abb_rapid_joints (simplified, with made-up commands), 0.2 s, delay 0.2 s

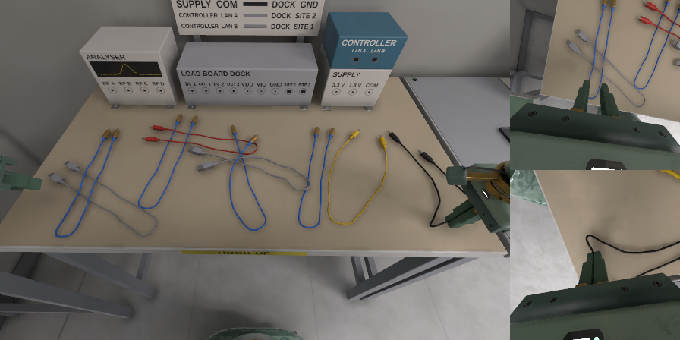R joints 57 88 -65 123 106 -91 -26, 352 -407 30, 0 0 -100, 100 0 0, 1. L joints 107 100 -99 138 99 -87 65, 375 403 131, 40 0 -92, 1 -100 0, 20. Torso joints 306. Base. Head 0 54. Camera 152 0 473, 59 0 -80, 0 -100 0
T_ROB_R: MoveAbsJ [56.9,87.6,-65.3,123.5,106.4,-91.4,-26.3], v10, fine, tool0;
T_ROB_R: g_MoveTo 1.5;
T_ROB_L: MoveAbsJ [107.3,100.3,-98.8,137.5,99.4,-86.6,65.1], v10, fine, tool0;
T_ROB_L: g_MoveTo 19.9;
Set_torso [306.4];
Set_base [0.0,0.0,0.0];
Set_head [0.0,53.5];

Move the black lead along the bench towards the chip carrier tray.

T_ROB_R: MoveAbsJ [56.3,87.1,-65.7,122.9,105.5,-90.8,-26.6], v20, fine, tool0;
T_ROB_R: g_MoveTo 23.8;
Set_base [-0.2,0.0,0.0];
Set_head [0.0,53.4];
